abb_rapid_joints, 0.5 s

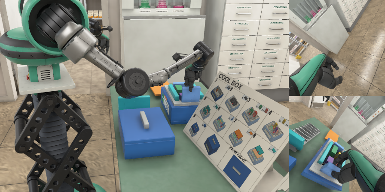R joints 42 20 -21 72 61 -84 -56, 563 -150 168, 2 1 -100, 33 94 1, 14, tips 16 32 124, 25 60 126, 7 61 125, -10 42 56, -22 42 51. L joints -2 24 34 111 11 -85 20, 381 545 172, 0 0 -100, -70 -71 0, 11, tips 16 -28 124, 15 -66 126, 6 -43 74, -10 -40 66, -21 -40 60. Torso joints 366. Base. Camera -86 -1085 630, 38 83 -41, 91 -41 1
T_ROB_R: MoveAbsJ [42.4,19.9,-20.7,71.6,60.6,-84.0,-55.8], vmax, fine, tool0;
T_ROB_R: g_MoveTo 13.9;
T_ROB_R: Set_thumb [16.0,31.6,124.4];
T_ROB_R: Set_index [24.7,60.2,125.7];
T_ROB_R: Set_middle [6.9,60.9,125.2];
T_ROB_R: Set_ring [-9.7,42.5,55.8];
T_ROB_R: Set_little [-21.8,42.3,50.7];
T_ROB_L: MoveAbsJ [-1.6,23.6,34.4,110.9,11.3,-85.3,19.6], vmax, fine, tool0;
T_ROB_L: g_MoveTo 11.4;
T_ROB_L: Set_thumb [15.6,-28.0,124.0];
T_ROB_L: Set_index [15.4,-65.8,125.8];
T_ROB_L: Set_middle [6.3,-43.1,73.7];
T_ROB_L: Set_ring [-9.8,-40.4,65.8];
T_ROB_L: Set_little [-21.2,-39.5,59.6];
Set_torso [365.7];
Set_base [0.0,0.0,0.0];

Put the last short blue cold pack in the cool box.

T_ROB_R: MoveAbsJ [42.4,20.0,-20.6,71.8,60.5,-84.0,-55.7], vmax, fine, tool0;
T_ROB_R: g_MoveTo 0.5;
T_ROB_R: Set_thumb [21.1,61.6,111.4];
T_ROB_R: Set_index [21.1,43.5,118.9];
T_ROB_R: Set_middle [5.6,47.2,119.0];
T_ROB_R: Set_ring [-9.9,41.9,56.0];
T_ROB_R: Set_little [-21.5,42.3,50.6];
T_ROB_L: MoveAbsJ [-1.6,23.6,34.4,111.0,11.3,-85.3,19.6], vmax, fine, tool0;
T_ROB_L: g_MoveTo 96.0;
T_ROB_L: Set_thumb [14.7,35.7,107.2];
T_ROB_L: Set_index [21.3,-129.5,107.3];
T_ROB_L: Set_middle [4.1,-129.7,109.1];
T_ROB_L: Set_ring [-12.9,-127.3,106.0];
T_ROB_L: Set_little [-31.7,-116.3,92.8];
Set_base [0.1,0.0,0.0];
